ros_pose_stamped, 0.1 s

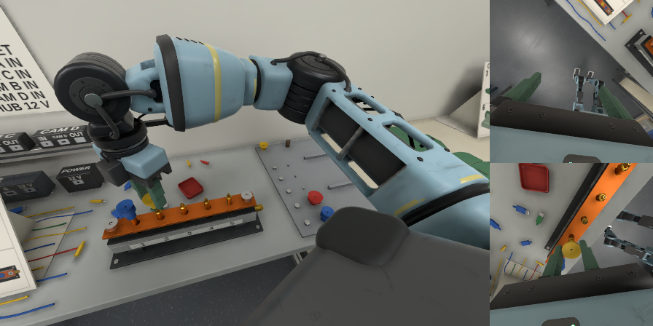R 488 -69 153, 0 0 -100, -93 -37 0, 32. L 399 290 291, 0 0 -100, 0 -100 0, 110. Base. Head -40 40. Camera 190 -55 441, 59 -49 -64, -64 -77 0
right_pose: {position: {x: 0.4883, y: -0.0694, z: 0.1534}, orientation: {x: 0.829, y: -0.559, z: -0.002, w: 0.001}}
right_gripper: {position: 0.0323}
left_pose: {position: {x: 0.3992, y: 0.2900, z: 0.2914}, orientation: {x: 1.000, y: 0.001, z: 0.000, w: 0.000}}
left_gripper: {position: 0.1100}
base: {forward: 0.0000, left: 0.0000, turn_left: 0.000}
head: {pan: -0.696, tilt: 0.698}

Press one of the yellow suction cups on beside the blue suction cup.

right_pose: {position: {x: 0.4883, y: -0.0694, z: 0.1479}, orientation: {x: 0.829, y: -0.559, z: -0.004, w: -0.002}}
right_gripper: {position: 0.0233}
left_pose: {position: {x: 0.3993, y: 0.2901, z: 0.2914}, orientation: {x: 1.000, y: 0.001, z: 0.000, w: 0.000}}
base: {forward: 0.0000, left: 0.0001, turn_left: 0.000}
